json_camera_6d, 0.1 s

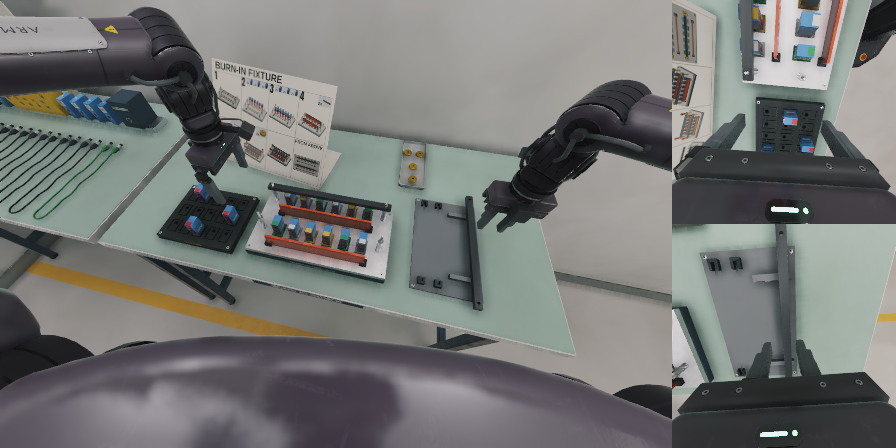R 368 2 564, 0 54 84, 98 17 -11, 34. L -252 -106 575, 1 55 84, -23 82 -53, 110. Base. Camera 603, 0 -54 -84
{"right": {"position": [0.368, 0.002, 0.564], "rotation": [0.203, -0.824, 0.530, 0.979, 0.170, -0.110], "gripper": 0.034}, "left": {"position": [-0.252, -0.106, 0.575], "rotation": [0.974, 0.187, -0.129, -0.227, 0.817, -0.530], "gripper": 0.110}, "base": [0.000, 0.000, 0.000]}

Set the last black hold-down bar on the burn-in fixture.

{"right": {"position": [0.373, 0.017, 0.585], "rotation": [0.228, -0.818, 0.527, 0.974, 0.192, -0.123], "gripper": 0.034}, "left": {"position": [-0.252, -0.106, 0.575], "rotation": [0.974, 0.186, -0.130, -0.227, 0.817, -0.530], "gripper": 0.110}, "base": [0.000, 0.000, 0.000]}
